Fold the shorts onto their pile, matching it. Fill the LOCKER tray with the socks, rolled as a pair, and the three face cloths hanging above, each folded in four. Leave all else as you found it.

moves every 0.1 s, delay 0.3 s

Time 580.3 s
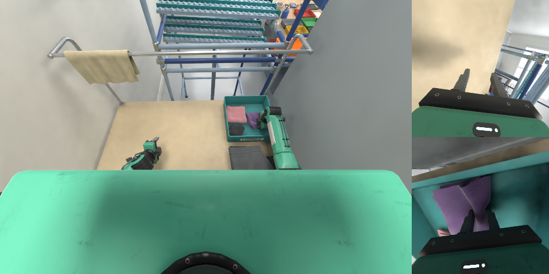C563 R591707379500597525501525403028e584645272 L431677333500562579500421562050e370629222 E500562

R501501500
hold
R501501500500501500496
R501501500500501500509
R501500500500500501515
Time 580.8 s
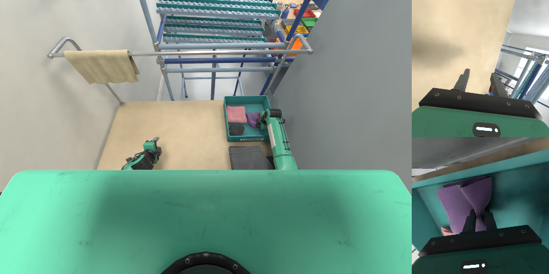C563 R591706380500595533501533405021e584646270 L431677333500562579500421562050e370629222 E500562

hold
R501500500500500500490
R501500499500500499490
R501500500
R501500500505500500494
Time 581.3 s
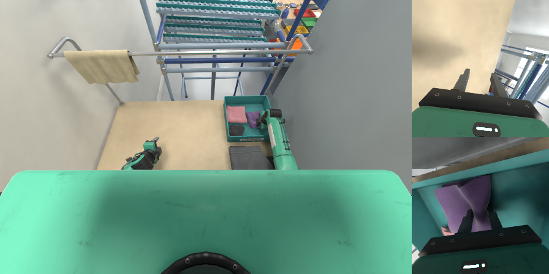C563 R591707380499595533501533405035e584646270 L431677333500562579500421562050e370629222 E500562

R501500501509500501500e503503488
R500500500506500500494
R501500500502500500500
R500500500501500500494
hold
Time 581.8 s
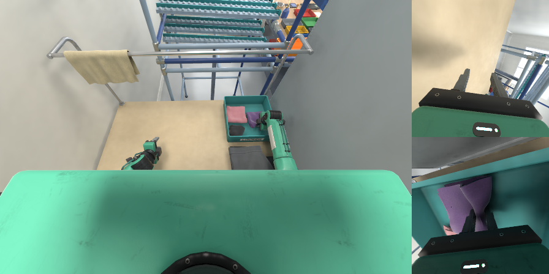C563 R591706380500593537501537407022e584647266 L431677333500562579500421562050e370629221 E500562

hold
R501500499
R501500499500500500494
hold
hold
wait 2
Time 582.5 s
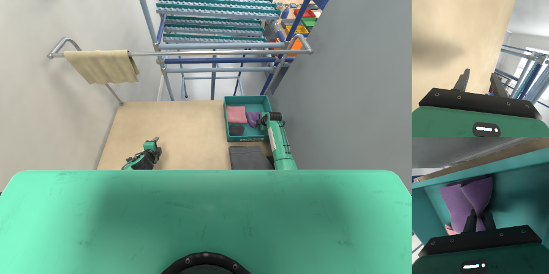C563 R591707381500591541501541409018e584647266 L431678333500562579500421562050e370629221 E500562

hold
R500493503
R499486507
R499483510
R499483510501500500504
R499482510
R500482510
R500482510501500501500
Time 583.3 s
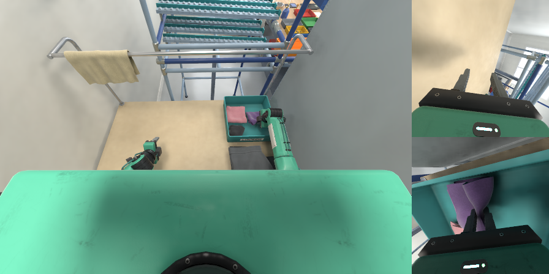C563 R590701384500591541501541409017e584647268 L431678333499562579500421562050e370629221 E500562

R499482509
R499480508502501500500
R499480506503501500500
R499480505503500500500
R499479505504500500500
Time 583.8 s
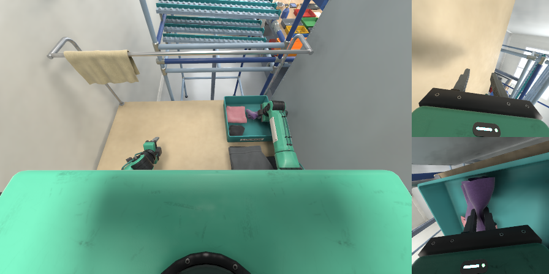C563 R590693389499591542501542409017e584645273 L431678333499562579500421562050e370629221 E500562

R500479506503500500500
R500480506503500500500
R500479506503500500500e504497505
R499478505504500500500
R500478505505500501500
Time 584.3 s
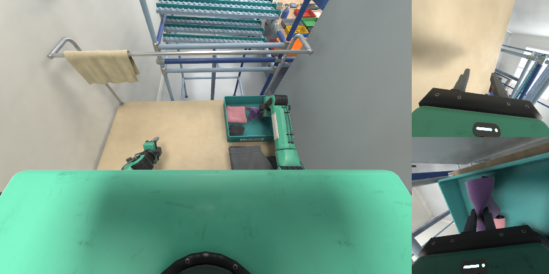C563 R589681393500588547501547412017e584644274 L431678333499562579500421562050e370629221 E500562

R500478504505500501500
R500478504506500500500
R499477505506500500500
R499478504506500500500
R500477504506500500500
